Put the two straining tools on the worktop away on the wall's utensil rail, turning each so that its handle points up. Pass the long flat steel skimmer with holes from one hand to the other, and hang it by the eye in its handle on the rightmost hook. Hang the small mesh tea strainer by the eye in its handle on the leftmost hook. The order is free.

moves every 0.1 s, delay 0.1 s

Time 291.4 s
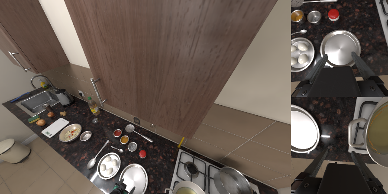C540 R521723259500600500589500454080e522619215 L473722283522588543589500454080e435640209

hold
R497502505504500502500 L496500502503500500500
R492506512509501504500 L491500504508500501500
R487508517514502506500 L486500505513501502500
R485508521518502507470 L485498504516502502460
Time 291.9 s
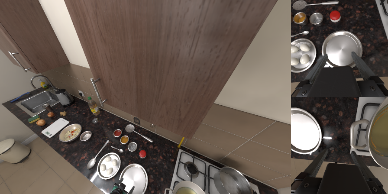C540 R519725262496600509588508454080e523622212 L470722284521584549589505454080e434640207

R485506520520502508500 L486496503517504502460
R486503519521502508500 L488495501517506502460
R487499517521503507500 L493493501517507502460
R488495514522503507500 L498491500517508502471
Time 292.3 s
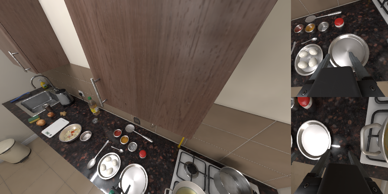C540 R514726269488594533585527455050e523629202 L466721285523573564585517451048e431639201

R489491510522503507500 L505488500516510502500
R491487507522504506500 L512486501515512501500
R493483504522504505500 L518484503514513500500
R495479500523505505500 L523482506513513498500
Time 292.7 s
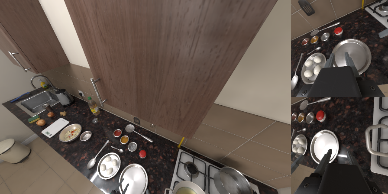C540 R510722272483581557581544461050e523635188 L469716286531560573578528444034e430639199

R498474496523505504500 L527478508513513498500
R500470493522506504500 L531476510513514497500
R503465490522506503500 L534473512512514496500
R505460487522507502500 L536470513512514496500
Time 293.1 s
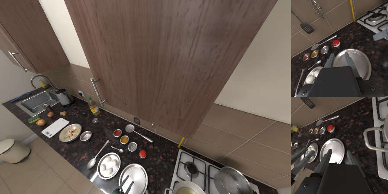C540 R510712270484562577576557470050e523639172 L480708289545547576569535437034e431639201

R508456484522507501500 L537467514512514496500
R510451482522508500500 L537465513512514496500
R512447480522509500500 L538462514512514495500
R514443479522509499500 L538461513512514495500
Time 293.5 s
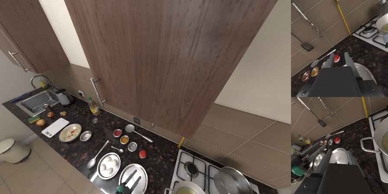C540 R514695264492539592573565479050e525639155 L493696294560533573559542431034e433639205

R516440478521510498500 L537459512512514495500
R518437479520511498500 L536457511512514495500
R519436479520511498500 L535455509512514495500
R519435480519511498500 L534454508512514496500
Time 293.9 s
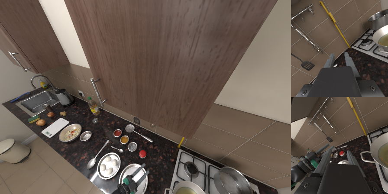C540 R521674256504516599572568486050e528636142 L507680298574519565550549429034e436640211

R519435480519511499500 L533454506512514496500
R519434480518511499500 L532453505513514497500
R518435481518511500500 L530453503513514497500
R518435481517511500500 L528453501513513497500
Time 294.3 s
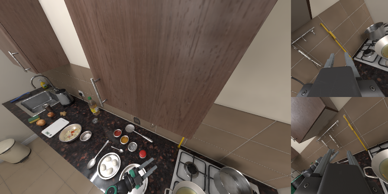C540 R527650249518494598572569491050e533633134 L518664300585507553540558429034e439639217

R517435482517511502500 L526454499513513498500
R517436481517512503500 L524454498513513498500
R516438481516512504500 L522455496513513499500
R516440480515512506500 L520457495512513499500
